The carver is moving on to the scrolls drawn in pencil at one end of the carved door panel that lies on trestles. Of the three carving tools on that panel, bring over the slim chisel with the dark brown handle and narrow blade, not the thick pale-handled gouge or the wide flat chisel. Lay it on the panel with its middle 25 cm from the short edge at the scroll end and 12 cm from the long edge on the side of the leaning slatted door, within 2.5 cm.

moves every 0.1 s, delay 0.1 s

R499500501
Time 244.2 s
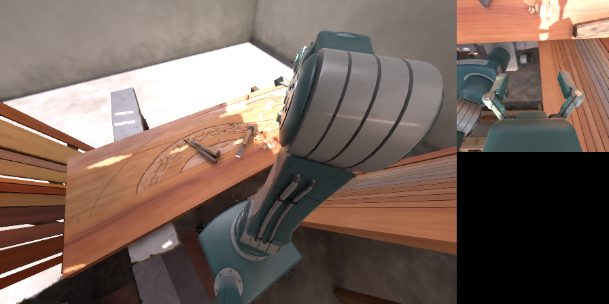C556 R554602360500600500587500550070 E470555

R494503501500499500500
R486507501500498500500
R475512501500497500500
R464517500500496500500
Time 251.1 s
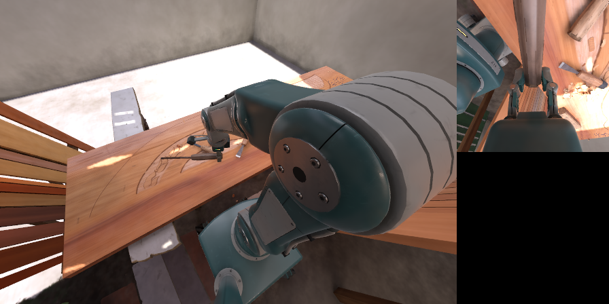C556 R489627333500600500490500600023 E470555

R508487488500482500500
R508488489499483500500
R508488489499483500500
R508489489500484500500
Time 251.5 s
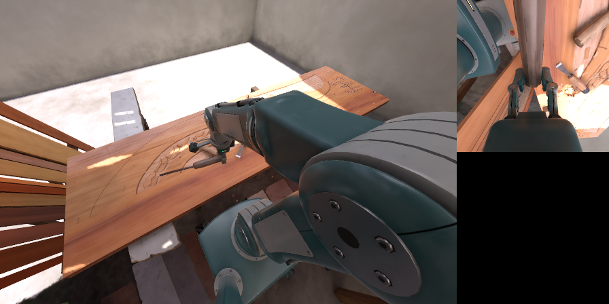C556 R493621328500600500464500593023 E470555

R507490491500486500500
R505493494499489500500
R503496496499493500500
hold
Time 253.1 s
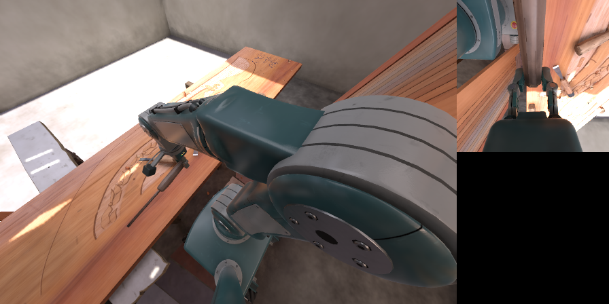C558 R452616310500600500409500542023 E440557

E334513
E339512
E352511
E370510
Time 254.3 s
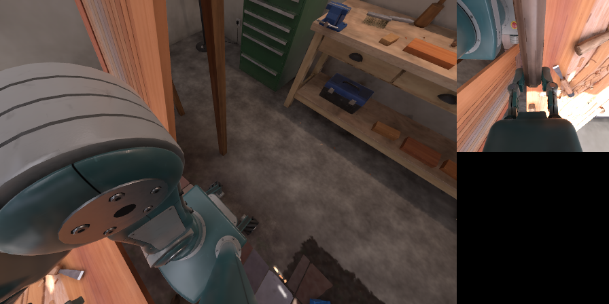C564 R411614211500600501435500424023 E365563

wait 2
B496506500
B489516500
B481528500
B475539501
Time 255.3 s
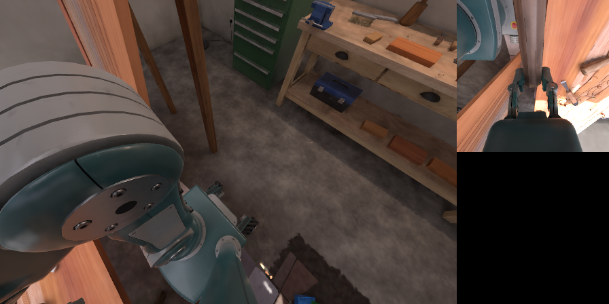C564 R411614210500600501435500424023 E365563

B474538501
B480530500
B487520500
B494509500
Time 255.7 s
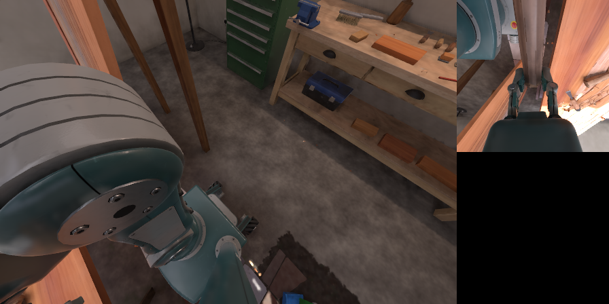C564 R410614211500600501435500424023 E365563

B497501500
R497500501 B495498500
B489497500
B484497500
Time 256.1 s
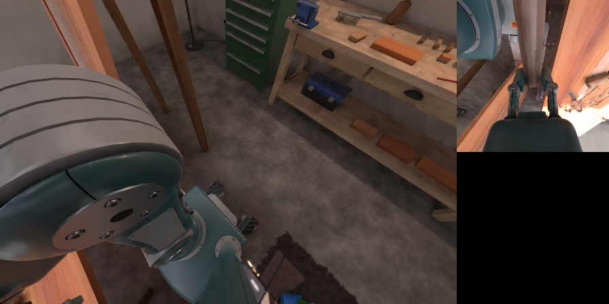C564 R410614211500600500435500424023 E365563

B480496499
B476495499
B471493500
B467492500
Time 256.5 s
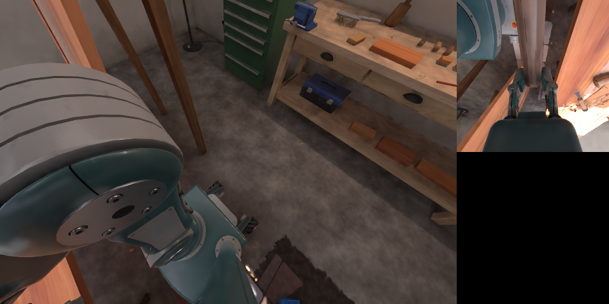C564 R411614211500600501435500424023 E365563

B463491500
B459490500
B455488499
B452487499
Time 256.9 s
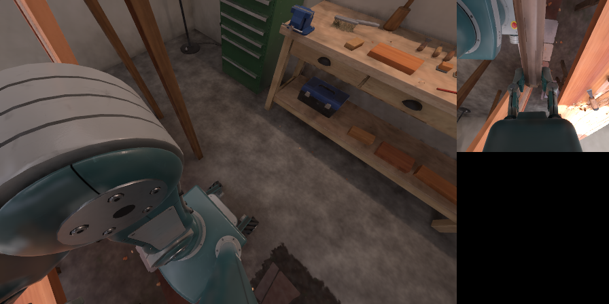C564 R411614211500600501435500424023 E365563

B449487499
B446487499
B443486499
B440485499
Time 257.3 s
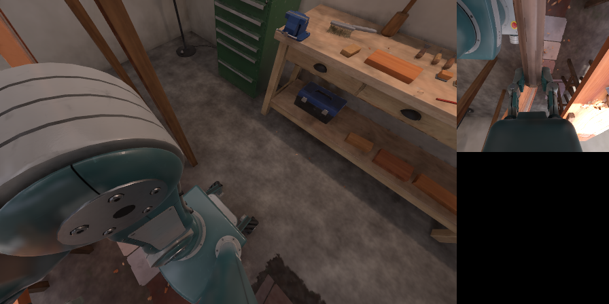C564 R411614211500600501435500424023 E365563

B437484499
B435483499
B433483500
B432483500
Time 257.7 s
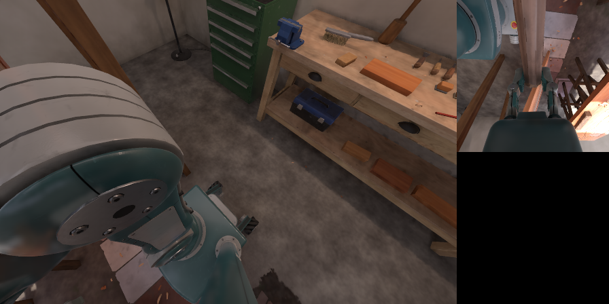C564 R411614211500600501435501424023 E365563

B431483499
B430482499
B428482499
B427482499
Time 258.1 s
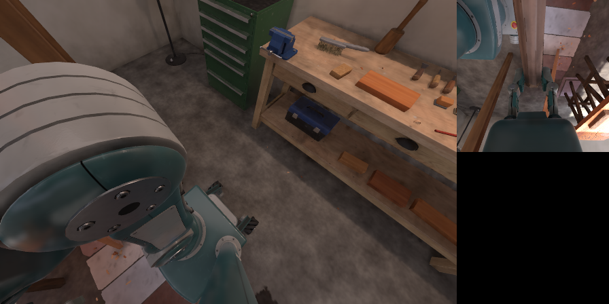C564 R411614211500600501435500424023 E365563

B428482499
B429482499
B428482499
B429483499
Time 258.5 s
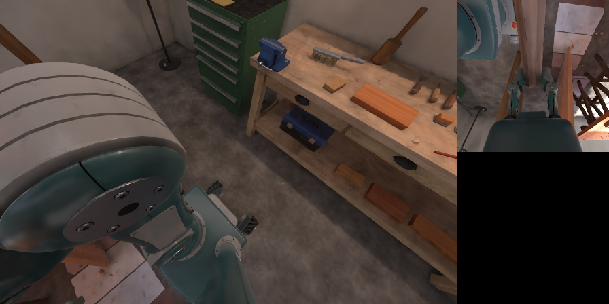C564 R411614211500600501435500424023 E365563

B431483499
B432483499
B433483499
B435484499
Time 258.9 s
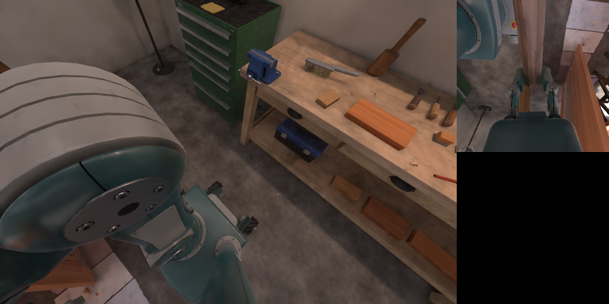C564 R411614211500600501435500424023 E365563

B438484499
B440485499
B443486499
B445486499
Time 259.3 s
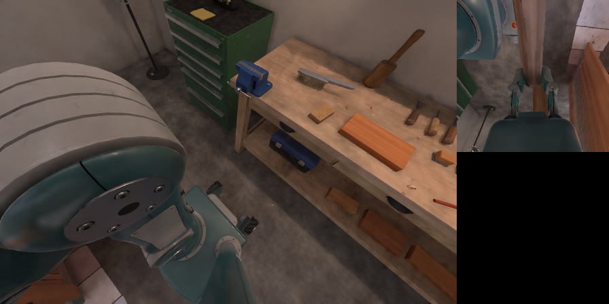C564 R411614211500600501435500424023 E365563

B448487500
B452488500
B455489499
B459490499
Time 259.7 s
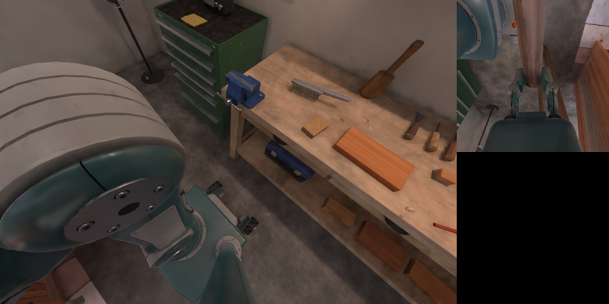C564 R411614211500600501435500424023 E365563

B463491500
B467491500
B471493499
B476494499
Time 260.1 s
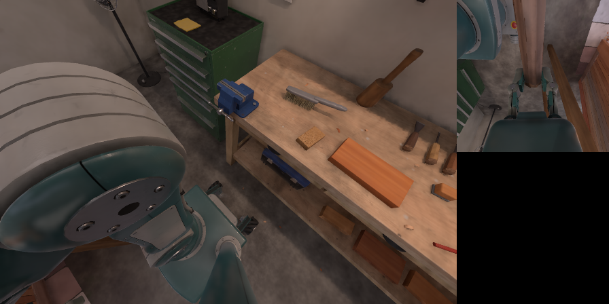C564 R411614211500600501435500424023 E365563

B480495500
B484496500
B489497500
B494498500
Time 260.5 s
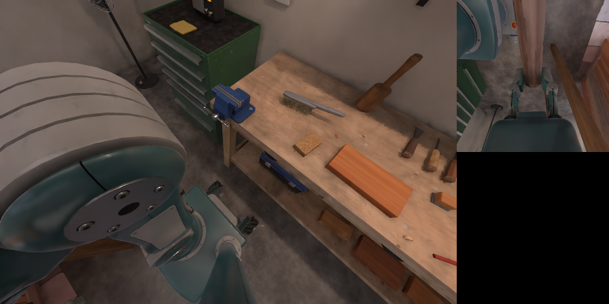C564 R411614211500600501435500424023 E365563

hold
B500498500
B500495500
B500491500
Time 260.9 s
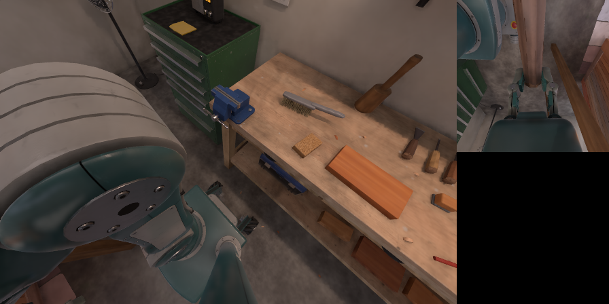C564 R411614211500600501435500424023 E365563

B500487500
B500484500
B500481500
B500478500
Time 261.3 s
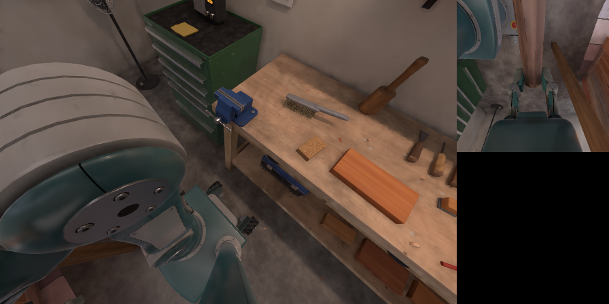C563 R411614212500600501435500424023 E365563

B500475500
B500472500
B500469500
B500466500
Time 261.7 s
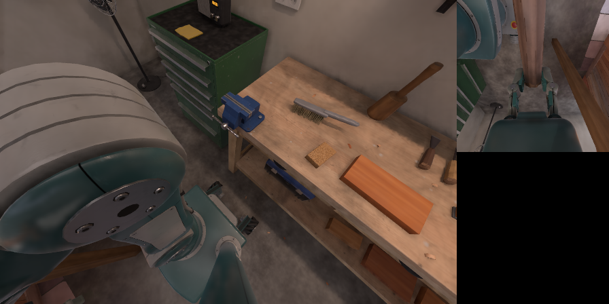C563 R411614212500600501435500424023 E365563

B500463499
B500461499
B500458500
B500454500
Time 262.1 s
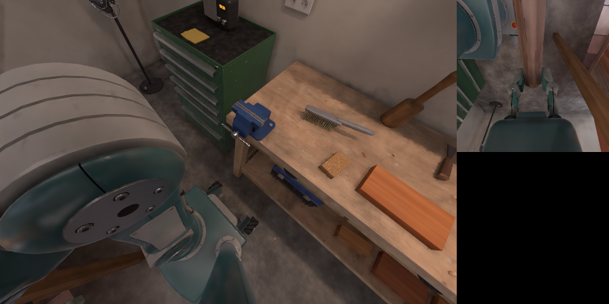C563 R411614212500600501435500424023 E365563

B500452500
B500449500
B500447500
B500445500
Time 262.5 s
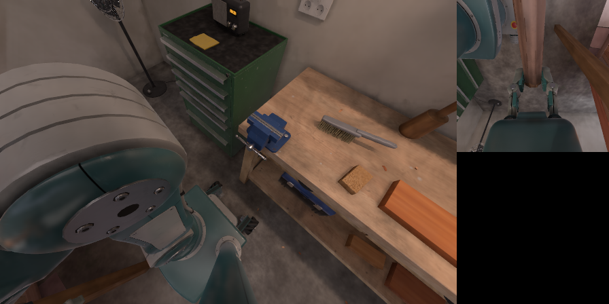C563 R411614212500600501435500424023 E365563

B500443499
B500441499
B500438500
B500436500
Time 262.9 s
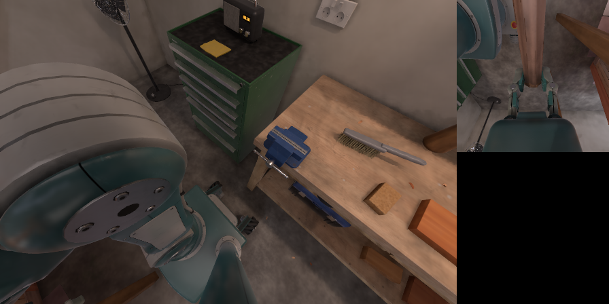C563 R411614212500600501435500424023 E365563

B500434500
B500433500
B500432500
B500430499
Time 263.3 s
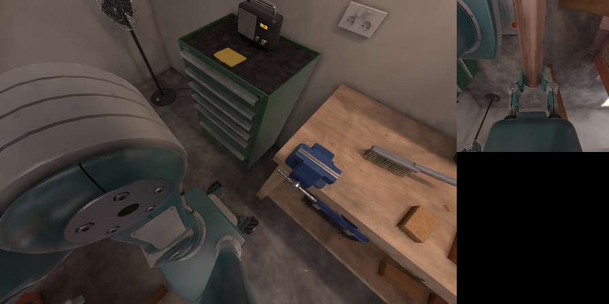C564 R411614212500600501435500424023 E365563

B500428499
B500427500
B500427500
B500426500
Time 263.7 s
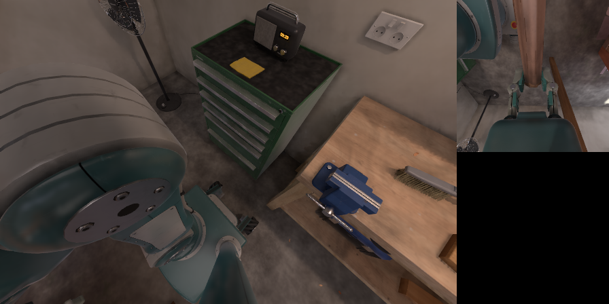C563 R411614212500600501435500424023 E365563

B500426500
B500425499
B500424499
B500424500
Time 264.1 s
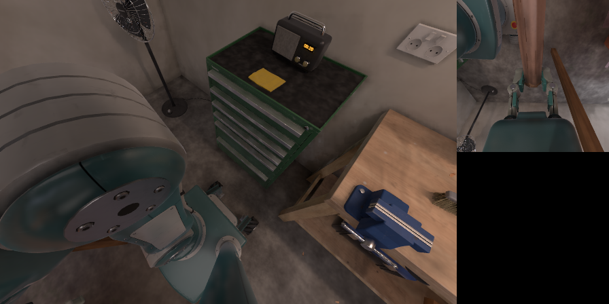C564 R411614211500600501435500424023 E365563

B500425500
B500425500
B500425500
B500425499
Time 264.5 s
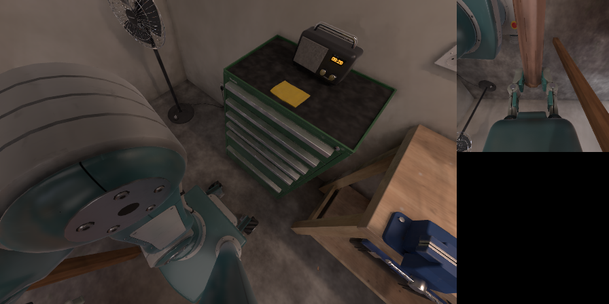C564 R411614211500600501435500424023 E365563

B500425499
B500426500
B500427500
B500427500
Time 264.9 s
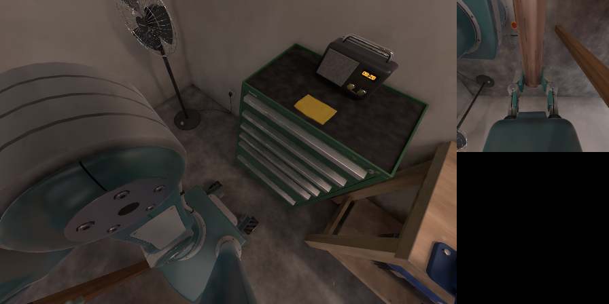C564 R411614211500600501435500424023 E365563

B500429500
B500431499
B500432499
B500433500
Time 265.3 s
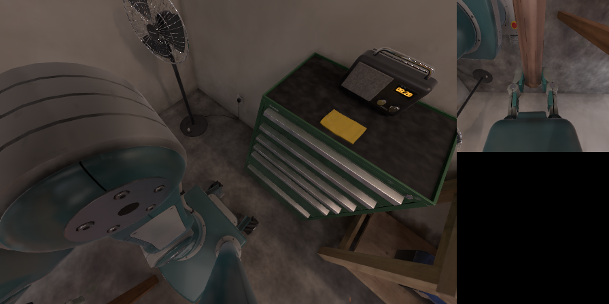C564 R411614211500600501435500424023 E365563

B500435500
B500437500
B500438500
B499440500
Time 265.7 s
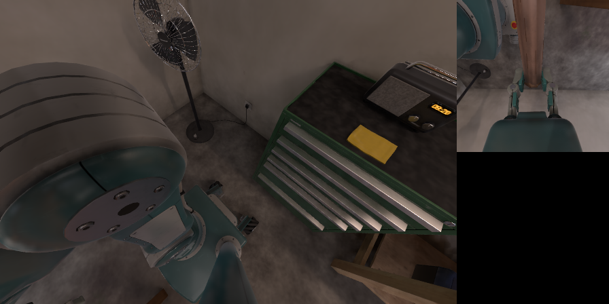C564 R411614211500600501435500424023 E365563

B499442499
B500444499
B501447500
B500450500
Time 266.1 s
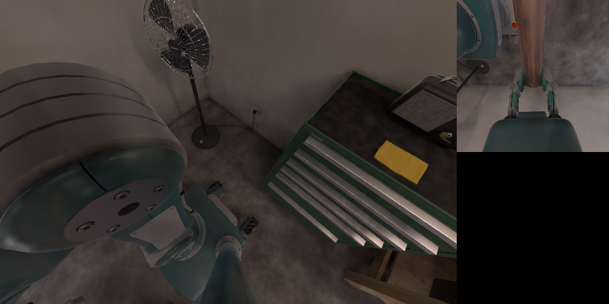C564 R411614211500600501435500424023 E365563

B500452500
B500455500
B500458500
B500460500
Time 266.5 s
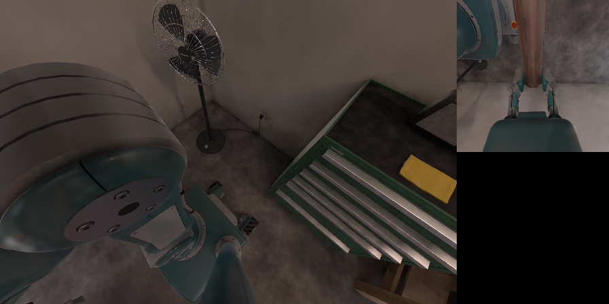C564 R411614211500600500435500424023 E365563

B500462500
B500466499
B500469499
B500472500
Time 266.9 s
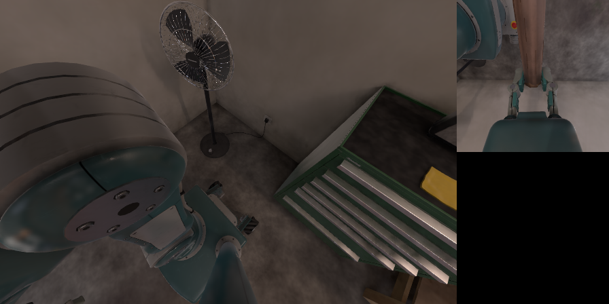C564 R411614211500600500435500424023 E365563

B500476500
B500479500
B500482500
B500485500
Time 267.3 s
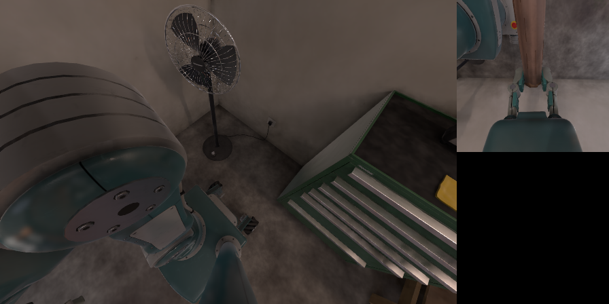C564 R411614211500600500435500424023 E365563

B500488500
B500491500
B500495500
hold
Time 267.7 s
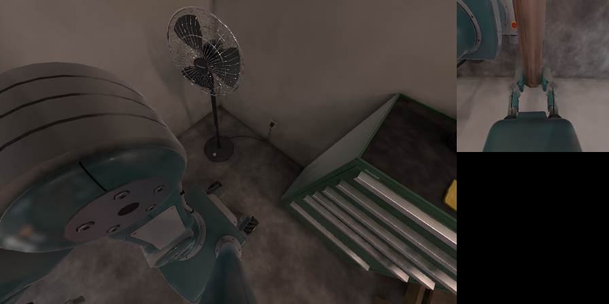C564 R411614211500600500435500424023 E365563

hold
E501500
E510499
E527497
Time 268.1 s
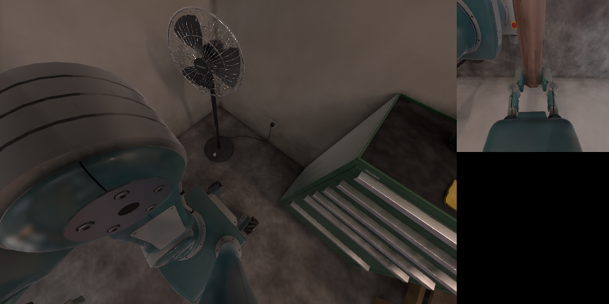C564 R411614211500600501435500424023 E366563

E550494
E575492
E599489
E621486
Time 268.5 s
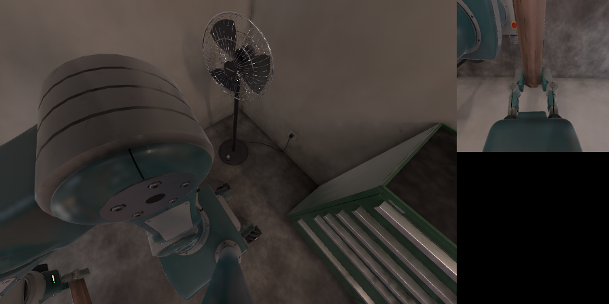C562 R408615232500600501419500441023 E379561

E640484
E656482
E667481
E675480
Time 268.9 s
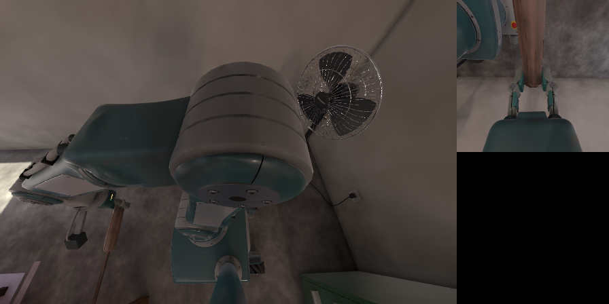C557 R428616289500600500400500508023 E420557

E678479
E678479
E673480
E664481
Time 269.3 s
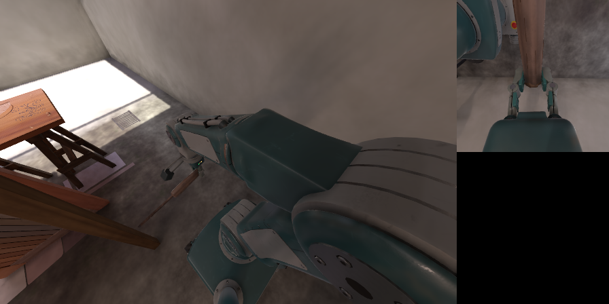C553 R480617319501600500428500570023 E459552

E651483
E635484
E616487
E593489
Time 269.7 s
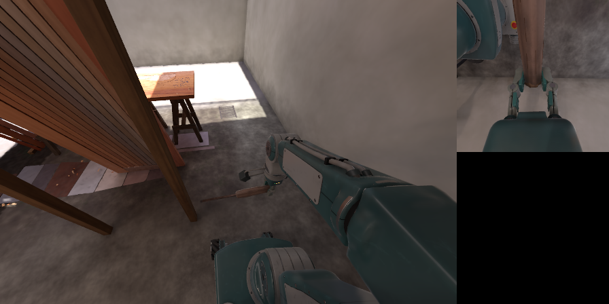C549 R537619311500600500486500599023 E497548

E568492
E542495
hold
hold
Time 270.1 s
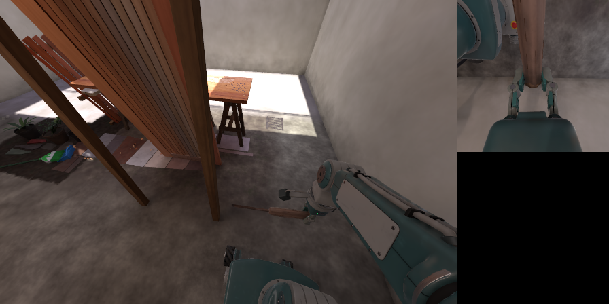C547 R559620295500600500515500599023 E513546

hold
hold
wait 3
B502499500
B506499500
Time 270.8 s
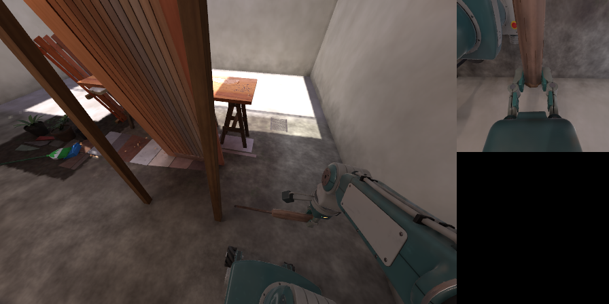C547 R560620294500600500517500599023 E514546

B511500500
B516501500
B521501500
B526500500
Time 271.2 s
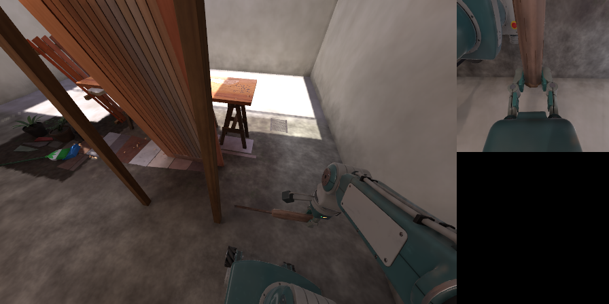C546 R560620294500600500517500599023 E514546

B531500500
B535500500
B539500499
B544500499
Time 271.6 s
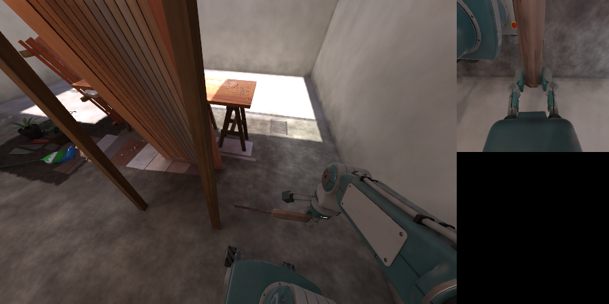C547 R560620294500600500517500599023 E514546

B549501500
B552501500
B555501500
B558500500
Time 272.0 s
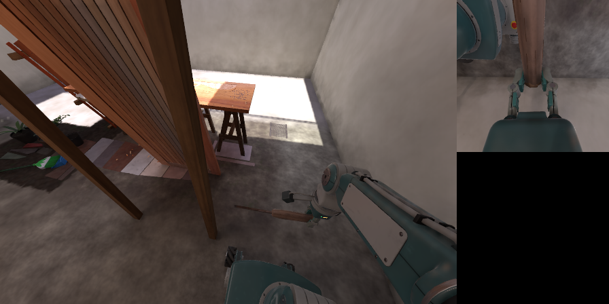C547 R560620294500600500517500599023 E514546

B562500499
B564500499
B567501500
B569501500
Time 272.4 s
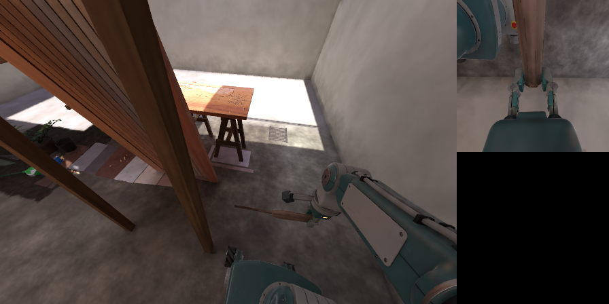C546 R560620294500600500517500599023 E514546

B571501499
B572501499
B572501500
B573500500
